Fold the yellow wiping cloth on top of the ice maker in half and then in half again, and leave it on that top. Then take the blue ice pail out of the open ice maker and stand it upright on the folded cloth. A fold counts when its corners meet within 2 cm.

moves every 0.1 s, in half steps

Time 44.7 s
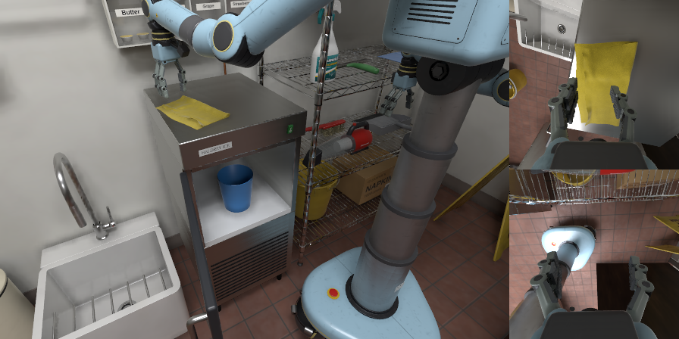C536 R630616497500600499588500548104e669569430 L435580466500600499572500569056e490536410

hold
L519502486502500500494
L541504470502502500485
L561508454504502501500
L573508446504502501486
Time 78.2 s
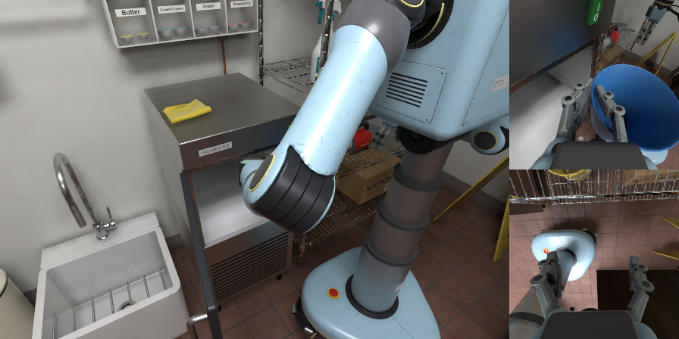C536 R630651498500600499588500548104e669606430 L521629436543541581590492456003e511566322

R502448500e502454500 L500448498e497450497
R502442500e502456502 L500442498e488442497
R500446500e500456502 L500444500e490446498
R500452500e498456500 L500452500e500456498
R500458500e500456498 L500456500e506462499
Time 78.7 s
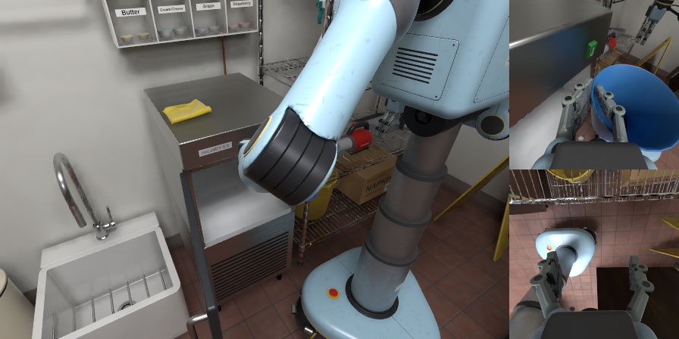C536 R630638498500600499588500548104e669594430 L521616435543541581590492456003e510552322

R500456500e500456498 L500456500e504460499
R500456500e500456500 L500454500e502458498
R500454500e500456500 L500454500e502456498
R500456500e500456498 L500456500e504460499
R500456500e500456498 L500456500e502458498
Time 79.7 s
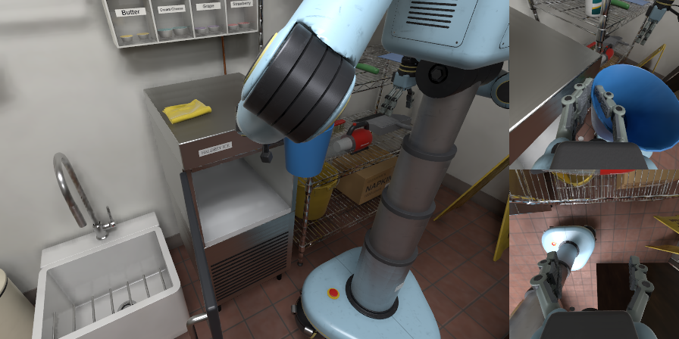C536 R630615497500600499588500548104e670571430 L521592435543541581590492456003e511530321

R500458500e498456500 L500458500e504460501
R500456500e500456500 L500456500e502458500
R500456500e500456500 L500454500e500458500
R500456500e500456500 L500454500e500456500
R500458500e500456500 L500456500e502458500
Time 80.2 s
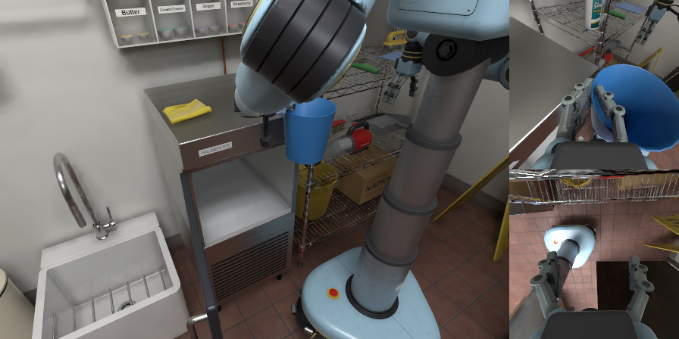C536 R630603497500600499588500548104e669559430 L521581436543541581590492456003e511519321

R500456500e500456500 L500456500e502456500
R500454500e500456500 L502454500e500456500
R500456500e500456500 L502456498e500456500
R502458500e500456500 L500456500e500456500
R502458500e502456500 L500456500e500456500
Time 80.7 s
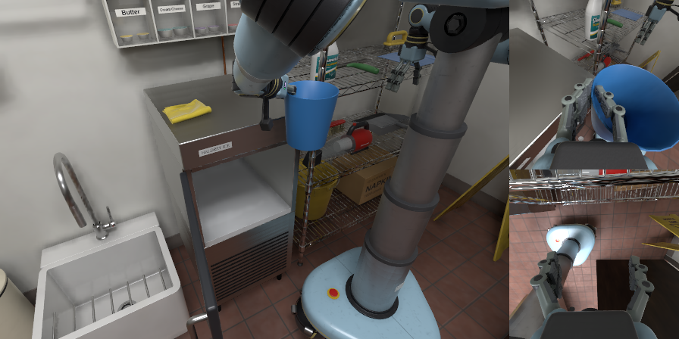C536 R630592498500600499588500548104e669548430 L521570435543541581590492456003e511508321

R500456498e500456500 L500456500e502458500
R500460498e500456498 L500460500e508464500
R500468500e500456498 L500468500e514472501
R500478500e500470500 L500476500e510480500
R500486500e500484500 L500486500e502488500
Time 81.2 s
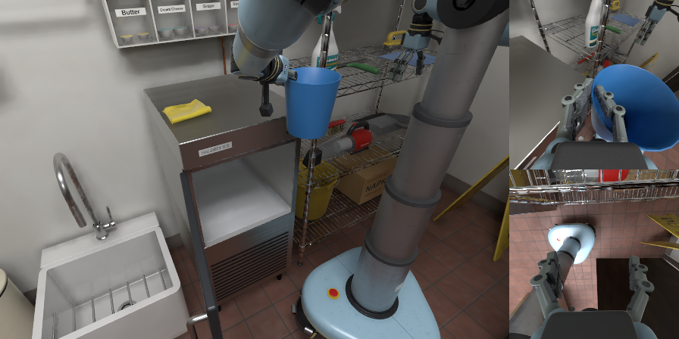C536 R630584497500600499588500548104e669537430 L521562436543541581590492456003e513500322

hold
hold
hold
hold
L500470500
L498444500
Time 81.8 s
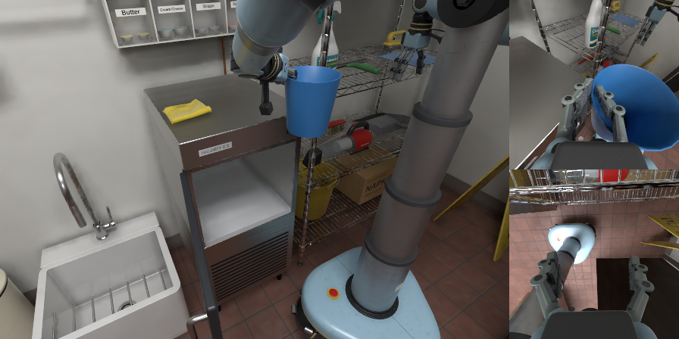C536 R630584497500600499588500548104e669537430 L521559436543540581590492457003e511497321

L487440503500498500500
L474452509
L464458513502496498500
L447470519500492500500
L418488527500486500500
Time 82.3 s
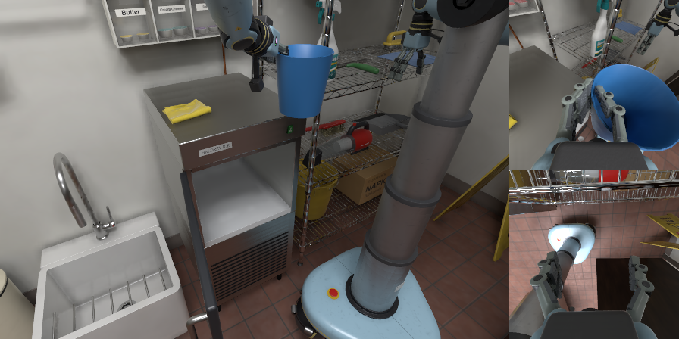C536 R630584497500600499588500548104e669537430 L515548437541540582590492458003e490475328

L397496531500482500500
L391498532502482500500
L390498533500482500500
L390500533500480498500
L390502533500480498500
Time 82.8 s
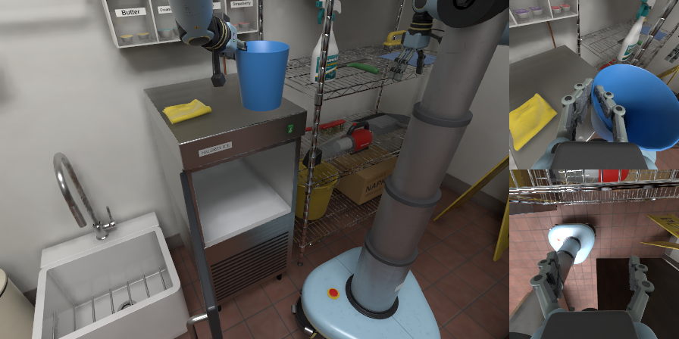C536 R630584497500600499588500548104e669537429 L486547446528541587596492473003e490481332

L390502533500480500500
L390502533500480500500
L390500533500480500500
L392502534500482500500
L393502532500482500500
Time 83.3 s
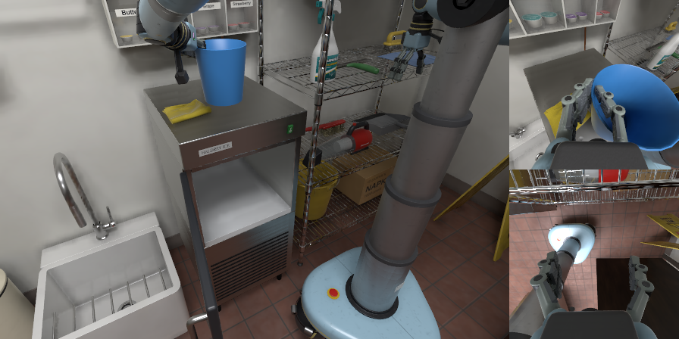C536 R630584497500600499588500548104e669537429 L458547455515540590599492487003e492497341

L393502532500480500500
L391500532500480500500
L398508529498482500500
L407518523498484498500
L438528513500488498500
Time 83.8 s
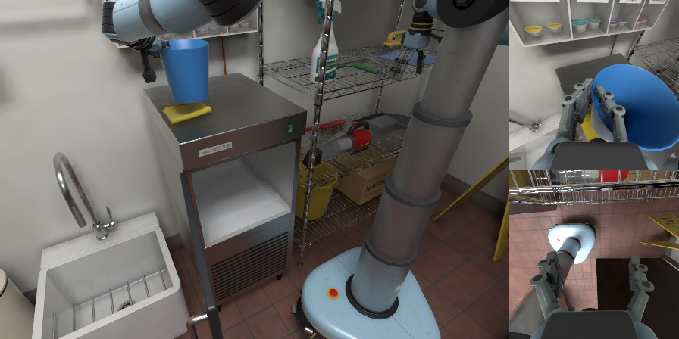C536 R630584497500600499588500548104e669537429 L431549462502540591600492501003e491507361

L473536500
L497532493
L503514495498498500500
hold
hold
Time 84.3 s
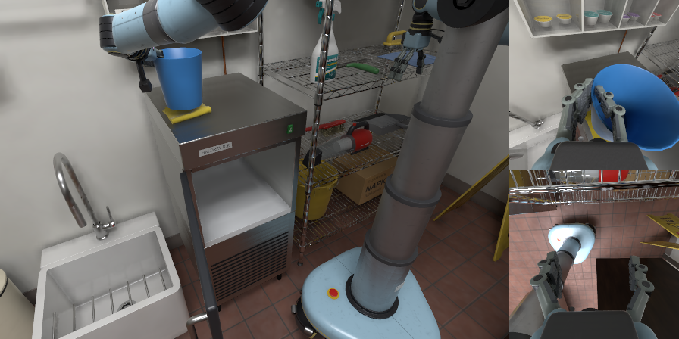C536 R630584497500600499588500548104e669537429 L428554462499541591600492504003e491509366

hold
L500502500
L502508500
L502510500
L502510500
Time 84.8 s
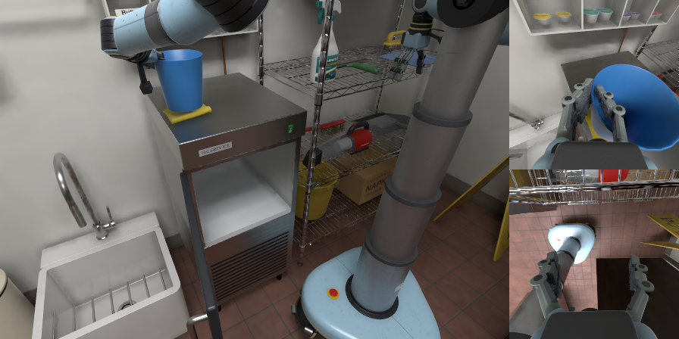C536 R630584497500600499588500548104e669537430 L428556462499541591600492504003e492509367

L500510498
L500512498
L500510500
L500510500
L500510500
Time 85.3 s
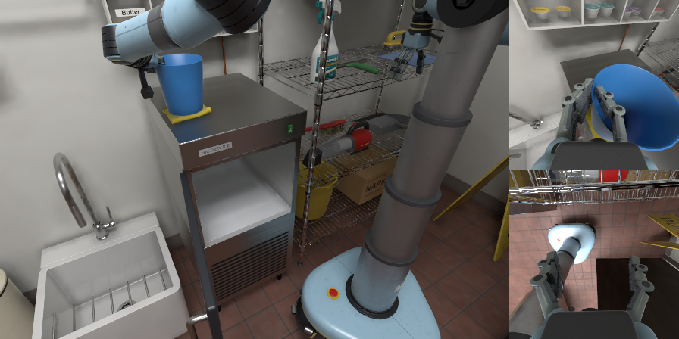C536 R630584497500600499588500548104e669537430 L428559462499541591600492504003e492510369

L502510500
L502510498
L500512498
L500512498
L502498500
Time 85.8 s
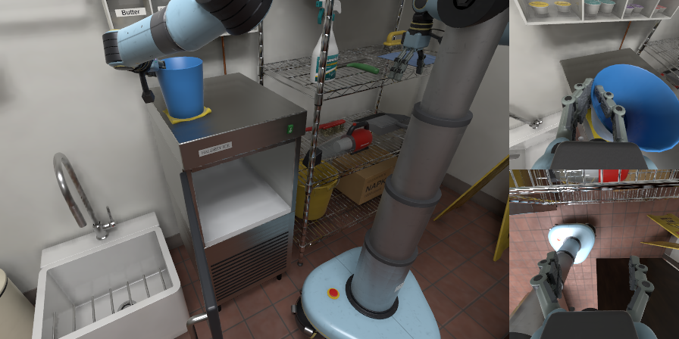C536 R630584497500600499588500548104e669537430 L428561462499540592600492505003e492511371

L502496500
hold
hold
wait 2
L500500498500500500532
hold
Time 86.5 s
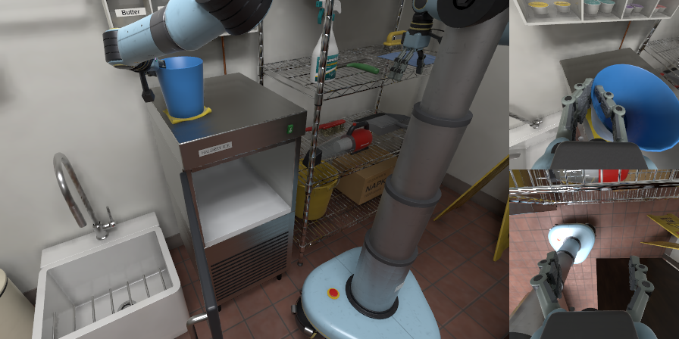C536 R630584497500600499588500548104e669537430 L428561462499541591600492504003e492511370

hold
hold
hold
hold
L500496498
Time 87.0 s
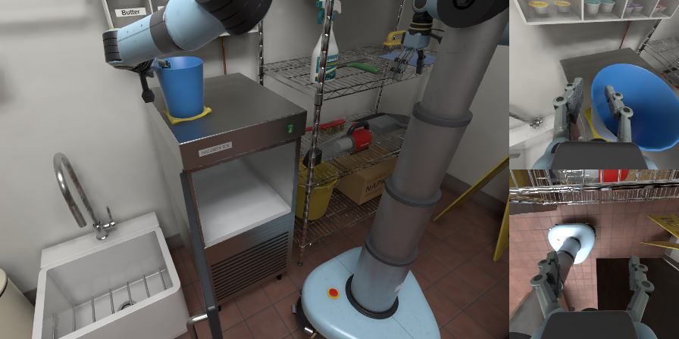C536 R630584497500600499588500548104e669537430 L428561462499541591600492504038e492511370

L501486478
L502474455
L499462436
L501454431
L500446426
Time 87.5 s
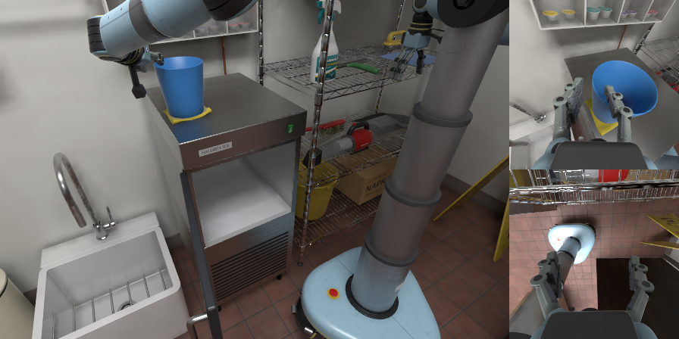C536 R630584497500600499588500548104e669537430 L428553448499541591600492505038e491504355

L502442427502502500500
L503448441
L503462460
L500480480
hold
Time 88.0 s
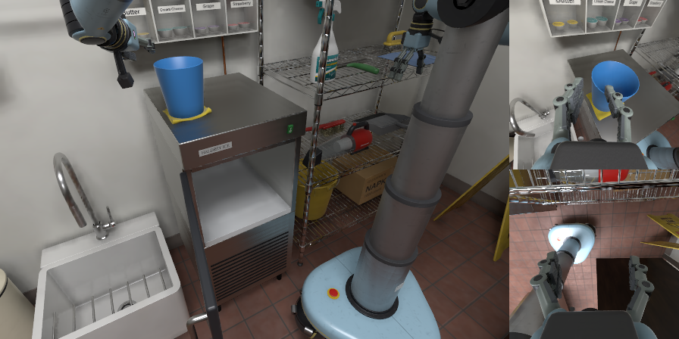C536 R630584497500600499588500548104e669537430 L428544437499541591600492504038e486487341

hold
hold
hold
hold
hold
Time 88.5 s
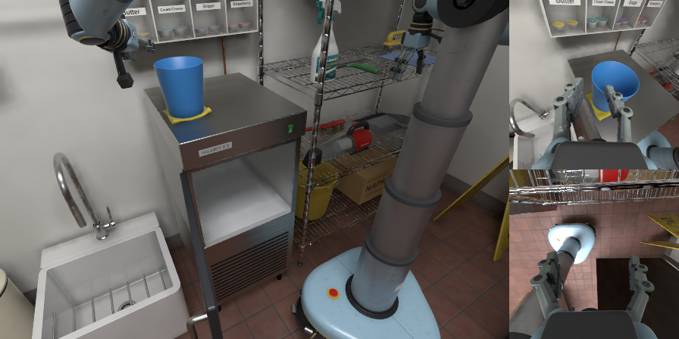C536 R630584497500600499588500548104e669537430 L428544437499540591600492504038e486487341

done
